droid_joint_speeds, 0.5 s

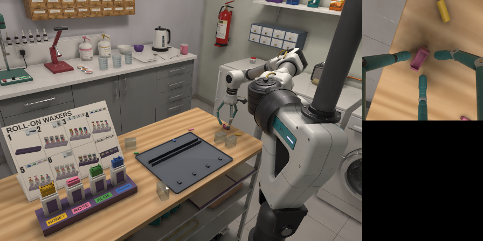R joints 80 133 -119 72 -69 58 82, -73 -787 34, 0 0 -100, 87 49 0, 46, tips 0 -30 199, 25 15 199, -25 15 199. Torso joints 436. Base. Camera 395 517 811, -13 -86 -49, -99 11 6

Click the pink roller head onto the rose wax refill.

[0.04, -0.02, -0.06, -0.03, 0.00, -0.03, -0.01, 0.74, 0.000, 0.000, 0.000, 0.000, 0.000, 0.000, 0.000, 0.000, 0.000, 0.000, 0.000, 0.000, 0.000]
